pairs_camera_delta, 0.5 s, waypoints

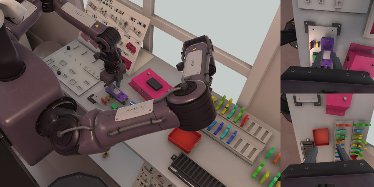R 205 41 1047, 0 63 78, 63 -61 49, 60. L -115 -29 1251, 0 62 78, 70 -56 45, 30. Base. Camera 1038, 0 -63 -77

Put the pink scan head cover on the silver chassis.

R: position x=-28 y=-21 z=+41 rotation rx=-0.1 ry=+23.3 rz=+28.8 grip=-6 | L: position x=-80 y=-75 z=+56 rotation rx=+0.1 ry=+14.8 rz=+18.2 grip=-7 | base forward=+0 left=+0 turn_left=+0.0
